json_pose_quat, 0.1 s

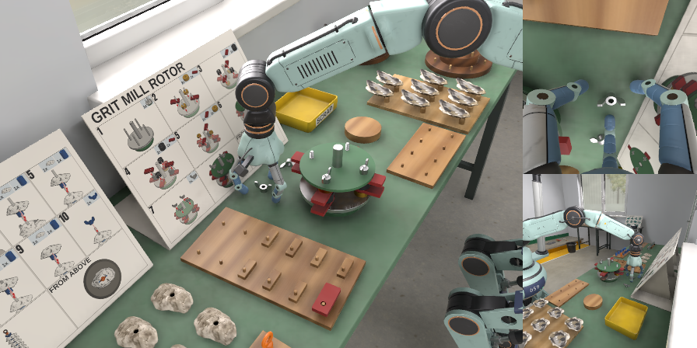R 592 267 754, 0 0 -100, 89 -45 0, 69, tips 0 -43 146, 36 21 146, -37 21 146. Base. Camera 200 930 1441, 39 -66 -65, -88 -47 -6
{"arm": {"position": [0.592, 0.267, 0.754], "rotation": [0.001, -0.851, -0.525, 0.000], "gripper": 0.069, "thumb": [0.000, -0.043, 0.146], "index": [0.036, 0.021, 0.146], "middle": [-0.037, 0.021, 0.146]}, "base": [0.000, 0.000, 0.000]}

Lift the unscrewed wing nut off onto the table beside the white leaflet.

{"arm": {"position": [0.592, 0.268, 0.754], "gripper": 0.112, "thumb": [0.000, -0.053, 0.146], "index": [0.057, 0.033, 0.142], "middle": [-0.059, 0.034, 0.142]}}
